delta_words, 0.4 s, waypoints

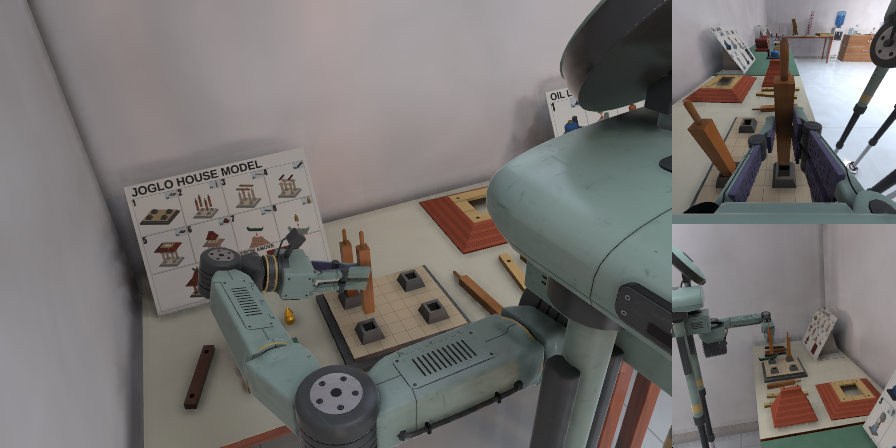R -23 583 756, 91 31 29, 30 0 -95, 19. Base. Camera 768, -5 53 85, 99 10 0

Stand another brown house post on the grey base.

R left 1 down 24 tipaway 0 close 19 B500500500
